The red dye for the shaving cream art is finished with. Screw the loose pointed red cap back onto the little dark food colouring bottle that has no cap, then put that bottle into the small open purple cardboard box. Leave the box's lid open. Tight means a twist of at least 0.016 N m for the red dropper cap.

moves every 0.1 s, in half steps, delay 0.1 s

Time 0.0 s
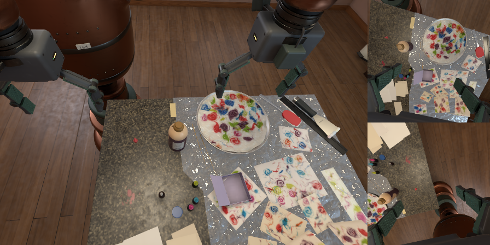C560 R443595306500600500400500491138e360547320 L549586318500600500600500509138e537519406

hold
L499498502
L501498503
L502496505500496500500
L507494509498494499500
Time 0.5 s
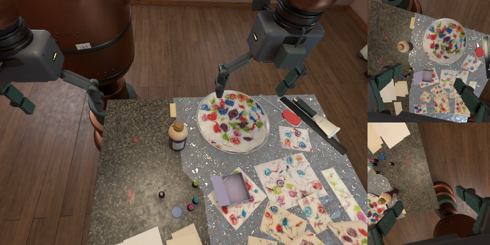C560 R444595306500600500400500491138e360547320 L549586318500600500600500509138e537519407

L510492513498492499500
L513492516498490499500e504500517
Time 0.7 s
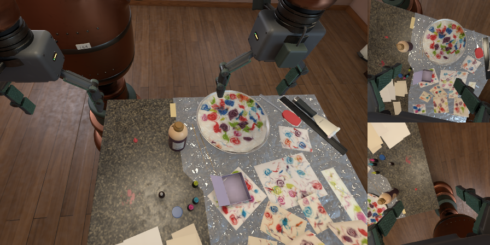C560 R444595306500600500400500491138e360547320 L550586318500600500599500511138e538519407

L514492518498488499500e503498519
R497498501 L515492521497486501500e506500524
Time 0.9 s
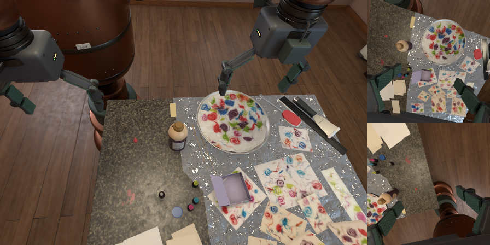C560 R444595306500600500400500491138e360547320 L551585320500600499599500514138e539519409

R497498501 L518492524497484501500e511504528
L521492528497482501500e512506530
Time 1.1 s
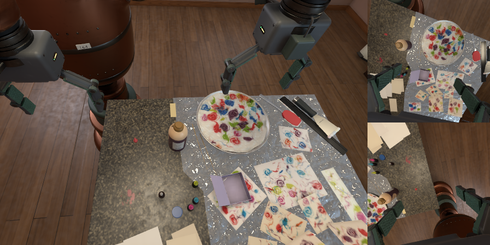C560 R444595306500600500400500491138e360547320 L552584321500600498598500518138e539519411

L521494530497480501500e513508533
L521496530497480501500e515510534
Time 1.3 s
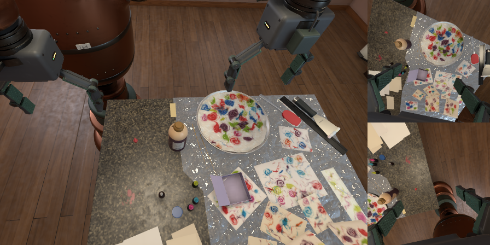C560 R443594306500600500400500491138e360547320 L554584324500600497597501524138e540520414

L518498531497478503500e515512534
L518502531499478504500e517516534
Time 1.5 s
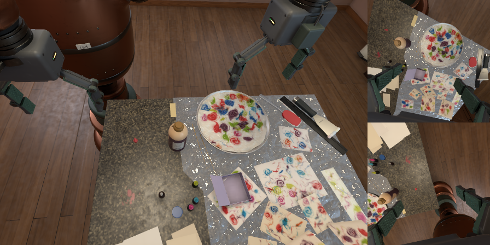C560 R443595306500600500400500491138e360547320 L556583326499600496595502530138e542521417

L514506531498478506500e517520533
L512512530498478506500
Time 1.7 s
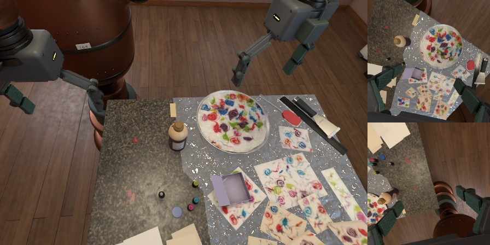C560 R443595306500600500400500491138e360547320 L558583329498600495593503537138e543522421

L507514526500476506500
L504520523499476508500e522530526
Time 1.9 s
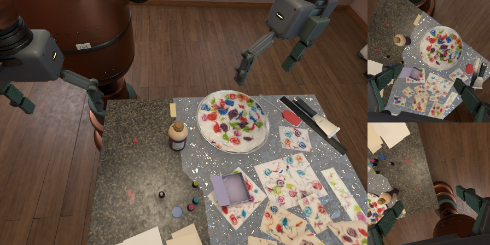C560 R443595306500600500400500491138e360547320 L560584332497600493590506543138e545525424

L497522518501476509500e522534521
L492526516501478509500e527542519
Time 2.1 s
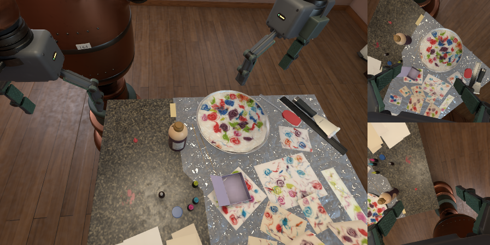C560 R443595306500600500400500491138e360547320 L560586334495600493586508550138e547527426

L485528511501480509500e525540514
L479530505501482509500e525542508
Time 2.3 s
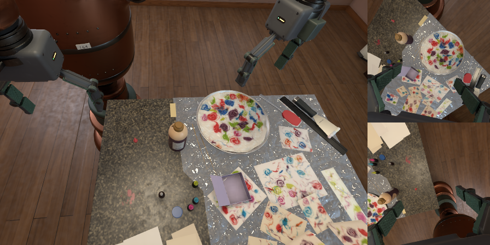C560 R443595306500600500400500491138e360547320 L560588335493599492582510556138e549531428

L472532500503484510500e523544501
L466532493505484510500e524546492
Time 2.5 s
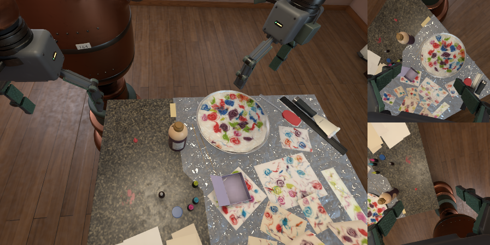C560 R443594306500600500400500491138e360547320 L558591336490599492578513561138e552534430

L459532488505486510500e522544487
L455530484503488508500e520540482
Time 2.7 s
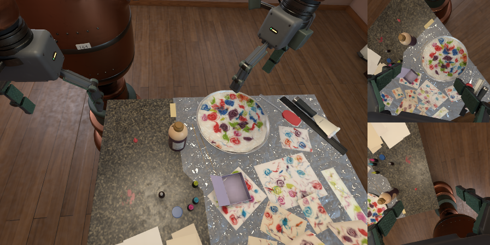C560 R443595306500600500400500491138e360547320 L555594336488599492574514565138e554538429

L449528482503490508500
L444522478504490506500
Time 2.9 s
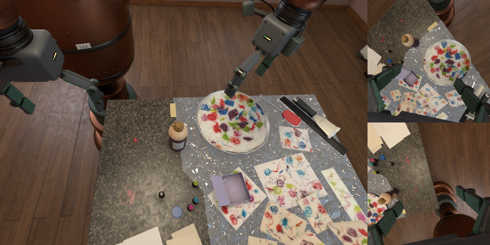C560 R444595306500600500400500491138e360547320 L551597334485599493571516569138e556542428

L440520477505492504500e513530466
L439516476506494502500e511526461
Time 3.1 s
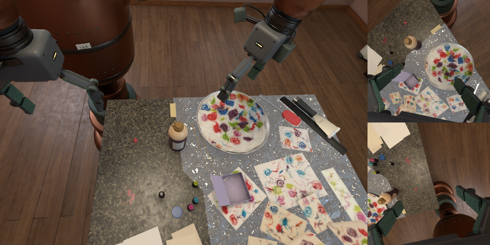C560 R443595306500600500400500491138e360547320 L546599332483598494569516571138e557545425

L437512475506496502500e507518460
L437510475504496500500e504514457
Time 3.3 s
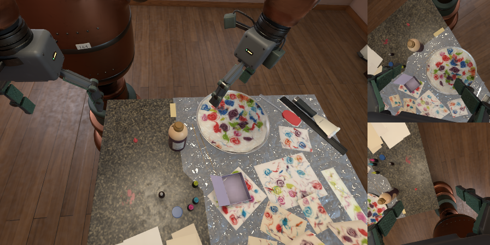C560 R444595306500600500400500491138e360547320 L541601330483598495567515573138e558548422

L437506475505496498500e501508458
L438502478e499504459
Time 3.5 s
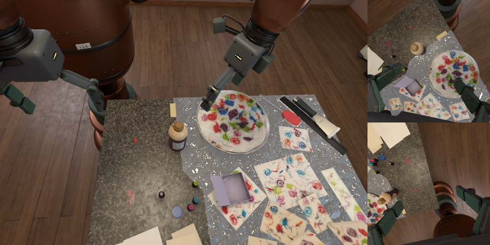C560 R443595306500600500400500491138e360547320 L535602328483598497566514574138e559549418

L439500480504498495500e497500458
L442498484502498494500e494496459
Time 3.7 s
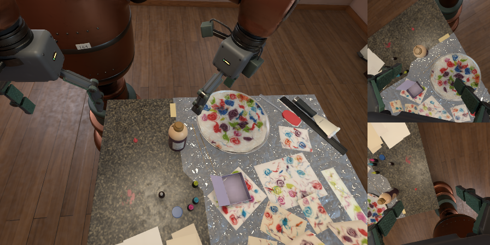C560 R443595306500600500400500491138e360547320 L530602326484599498565512575138e558550414

L446494485503498493500e494492461
L449492487503498493500e493492463
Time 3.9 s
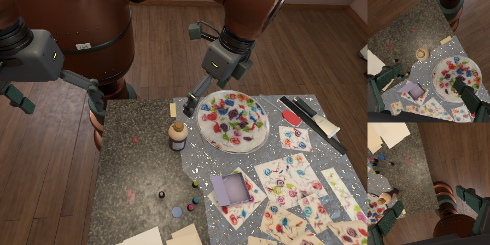C560 R443595306500600500400500491138e360547320 L524602324486599499565510575138e558549410

L453492488501500492500e490486464
L457492490501500492500e491486469
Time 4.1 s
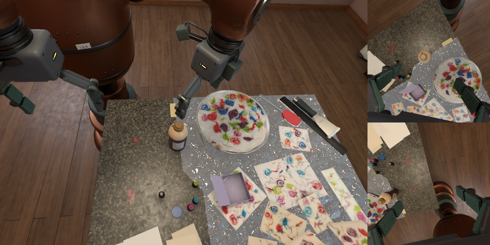C560 R443594306500600500400500491138e360547320 L520602323488599500565508576138e557549406

L462492492501500492500e489482472
L466490493501498492500e491486475
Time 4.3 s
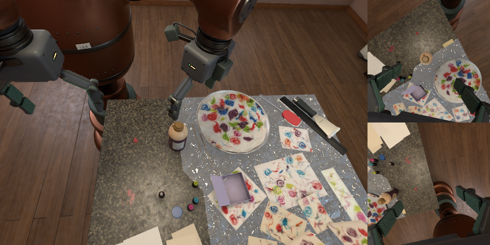C560 R443595306500600500400500491138e360547320 L516601322491600500565505576138e556547403

L469492497499498491500e491486479
L474492496498498493500e492488482
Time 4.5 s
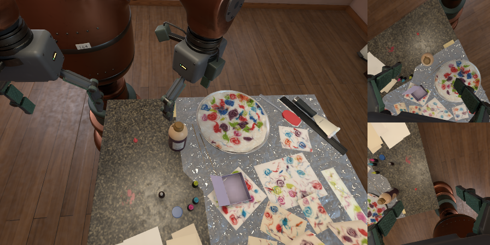C560 R443595306500600500400500491138e360547320 L513600321494600501564503576138e555546401

L479492498498500493500e492488486
L483492500500500496500e492488486
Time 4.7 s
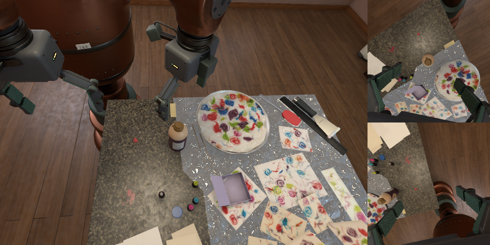C560 R443595306500600500400500491138e360547320 L510600321497600500564502577138e555545399

L486494499500500496500e494490489
L490496498
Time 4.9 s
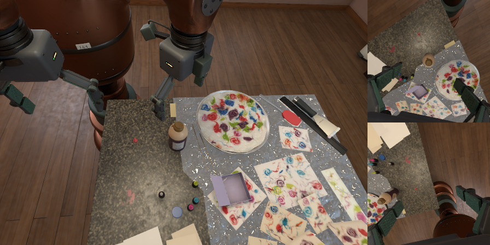C560 R443595306500600500400500491138e360547320 L508599321498600500564501577138e554544398

L494498500
hold
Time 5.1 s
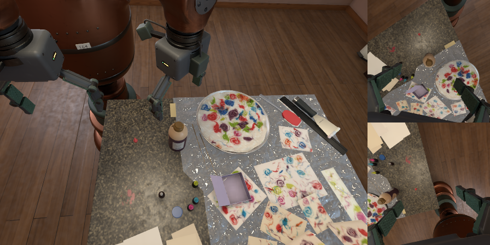C560 R443595306500600500400500491138e360547320 L507599320500600500564500577138e553543397

hold
R505518481491492495460 L489508500501496498460
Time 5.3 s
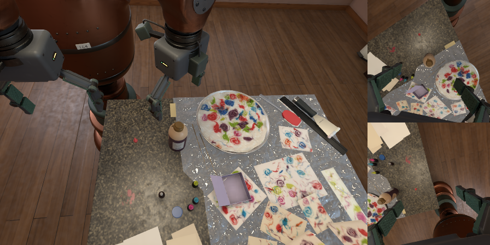C560 R443595306500600500400500491138e360547320 L507599320500600500564500577138e553543397

R511538461484482487460 L478520500501492498460
R515554446477474482460 L468532500500490500460
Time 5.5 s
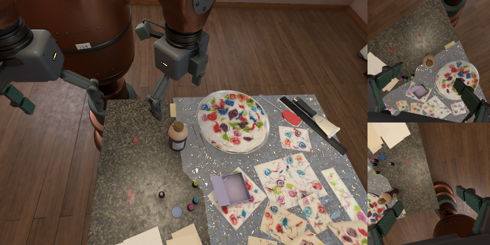C560 R444595306501600499401501490138e359548320 L507599320500600500563500577138e553543396

R515556439476472480460 L461540500500488500460
R514556441473470481460 L457546500500486500460
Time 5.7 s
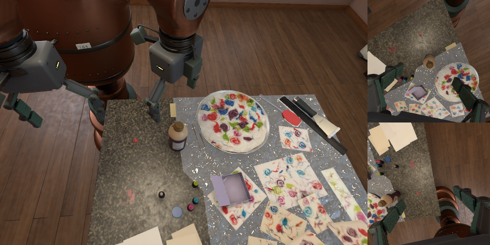C560 R445600301506600492402505482125e357550319 L504602320500600500561500579127e553543395

R517558445473470481460 L452550501500484500460
R521560446474470479460 L448554501500482500460
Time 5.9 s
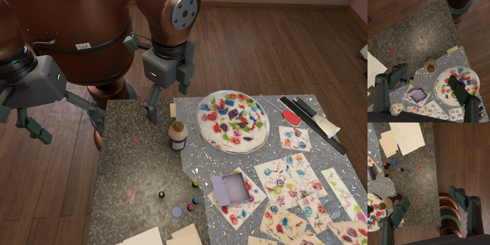C560 R447605295513598485404508472107e353554318 L501606320500600500557499582109e553544393

R526562446474470479460 L447556505500482500460
R532564452472470478460 L447556505500482500460
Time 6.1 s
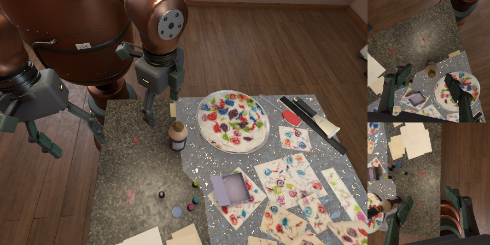C560 R449611290520596479408511462088e350558317 L496611320500600500553499585091e552545390

R537564461472470478466 L447554503497482501460
R542566469472470478500 L447554503499482502461e488510465
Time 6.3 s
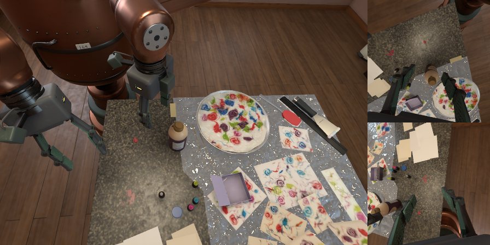C560 R451617285529592473413513452070e347563316 L491616321501600501548499588073e551547386

R549566474474470479500 L448556501499482502500
R555564485474470479500 L448560501500482500500
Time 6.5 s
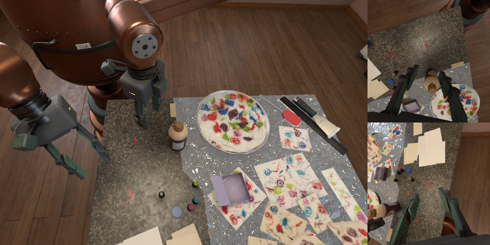C560 R455623282537587469419514443052e344568315 L486621321501600500542499591055e550548383

R560560494474470479500 L450562502500482500500
R564558501472470478500 L454562503500482500500
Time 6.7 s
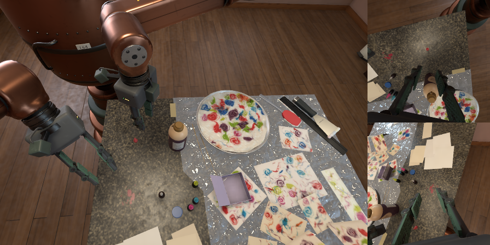C560 R460629280545582466426514435045e344574315 L482626321500600501537499593037e549549379

R563558503472470478500 L455560504497482501500
R563560503472468478500 L460558504497484501500
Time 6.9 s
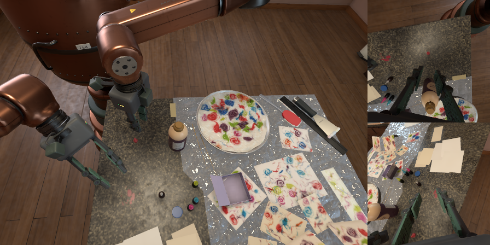C560 R465634280554576464433513427045e344580315 L477632321501600501532499595034e547552375

R561562498474470479500 L465554501500486500500
R558566495474470479500 L472552500500486500500
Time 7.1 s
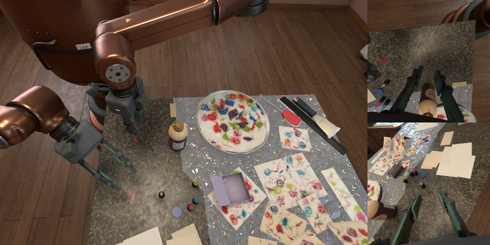C560 R471640280562569463441510420045e344586316 L473638322501600500526500596034e546555371

R554568493474470479500e517558511 L478548500500488500500
R546566492479476483500e525532508 L487544501499490502500
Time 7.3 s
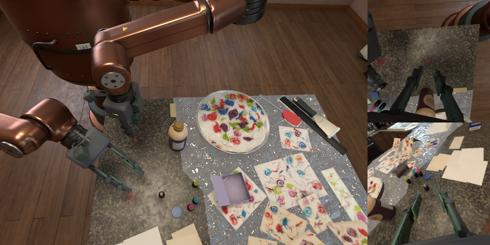C560 R477645280570562464450507414045e346592317 L471642321501600501522499597034e544558368

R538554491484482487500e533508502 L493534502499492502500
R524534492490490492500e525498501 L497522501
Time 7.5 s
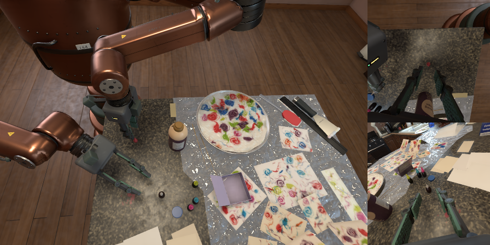C560 R481652279576556466458502409045e348596318 L469647322501600501519499598034e543560366

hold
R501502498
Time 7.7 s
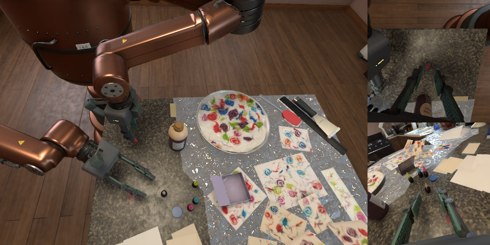C560 R484656278579552467462500408045e351596318 L469650322500600501517499599034e543562366

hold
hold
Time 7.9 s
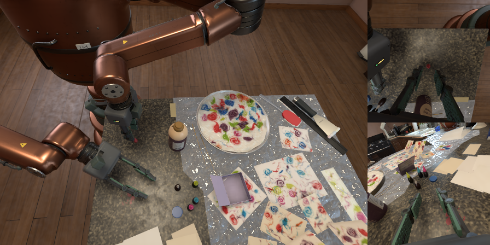C560 R484656278579551467462500408045e351596318 L469650322500600501517499599034e543562366

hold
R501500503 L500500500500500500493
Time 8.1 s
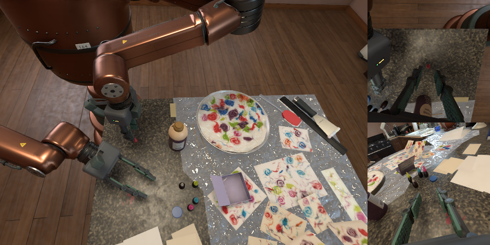C560 R484656278579551467462500408045e351596318 L469650322500600501517499599034e543562366

R507502509502496501500e515474495 L500506500
R513500510502492501500e529450492 L500512500
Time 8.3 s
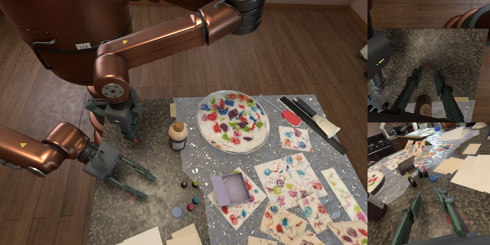C560 R484656278579552467462500408045e351596318 L469650322500600501517499599032e543562366

R525500508500494500500e555412491 L502518501
R531504508499496497500e595370498 L504520501
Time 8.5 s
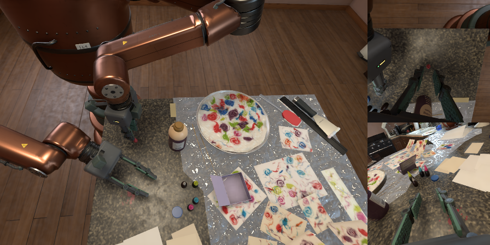C560 R485657279580552470464501407045e353592317 L469651322500600501517499599027e543562366

R520500504498492499500e633330517 L502520501
R517496496497486501500e650340539 L502528501e501508496
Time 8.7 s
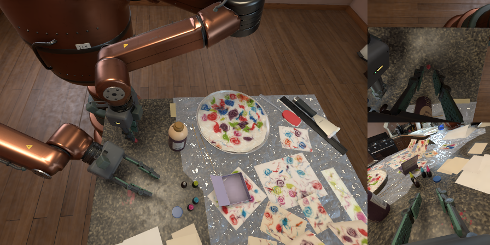C560 R489657280581551471465501406045e360582316 L469653322500600501517499599027e543563366

R524492499499478502500e646384555 L502540501e500518496
R539494509501472503500e631440555 L499544502
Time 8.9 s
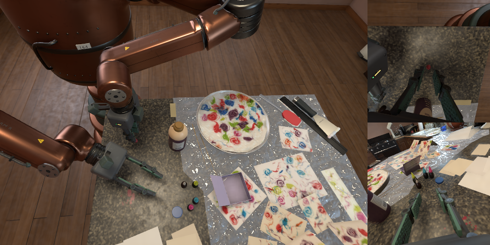C560 R490657279582550473469500405045e372568319 L470655322500600501517499599027e543564365

R548498514503474503500e596484546 L499540502500500500473
R546498514501478503500e566506534 L501522498
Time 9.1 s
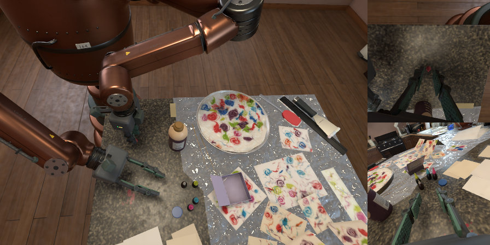C560 R493656280584550480477500403045e385561324 L469659322500600501517499599027e543566364

R536498512499482502500e545514522 Le498504499
R522500509499488502500e525514512 L497502501e499500502
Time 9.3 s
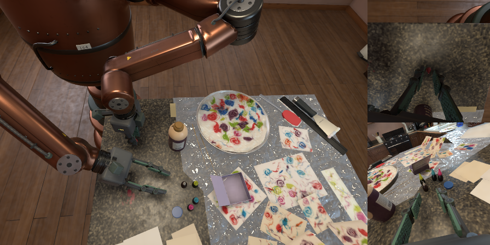C560 R498656281585551488485501401045e392561327 L470662321500600501517499599023e543568364

R511500504e512508507 Le499502497
hold
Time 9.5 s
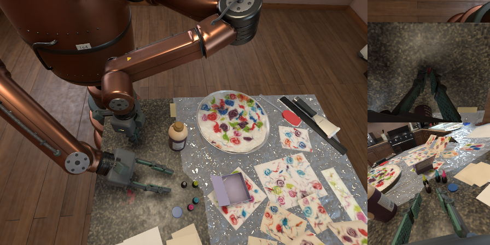C560 R501656282585551492490500400045e395563329 L470662322500600501517499599007e543568364

hold
hold
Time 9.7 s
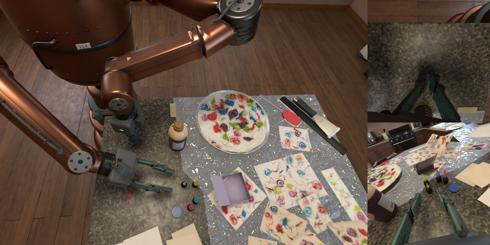C560 R501656282585552492491500400045e396563329 L469662321500600501517499599005e543568364

hold
hold
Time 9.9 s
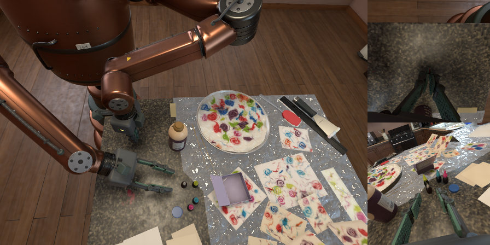C560 R501656282585552492490500400045e396563329 L469662321500600501517499599005e543568364

R517512500500500500492 L500472500
R535524499e520546508 L501442498500498500500
R548536499e531566514 L507406494498488499500
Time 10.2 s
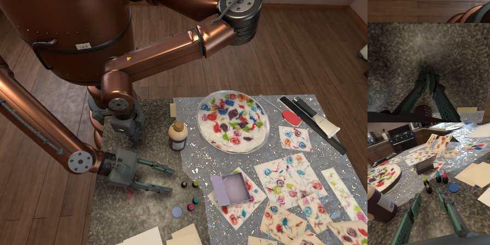C560 R502656282585552492490500400044e396564329 L469661322500600501517499599005e543568364

R547536495e529568518 L517392489500476500500
R540530496 L542396476501468498500
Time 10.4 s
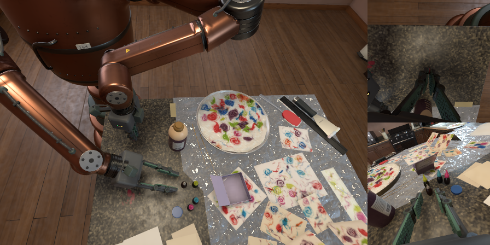C560 R506660282585552493491501400037e399570331 L470654321500600500514500599005e544563366

R531522497498502499463 L567410460503462499500
R520514499 L590428445503460499500
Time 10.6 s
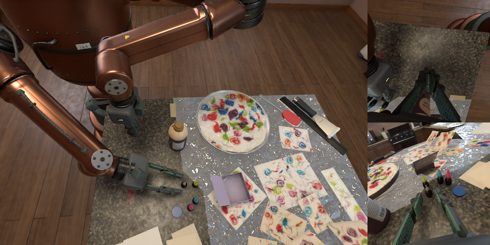C560 R510663281585552493491501400037e402576333 L473644319500600500505500600005e545558369

L601442434502458501500
L605454429500458500500
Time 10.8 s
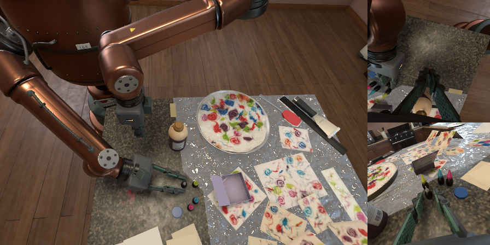C560 R512664281585552492491500400027e404579334 L480637315500600501492499600005e546555373

L603464429499458497500
L599484423499460497500e497496497
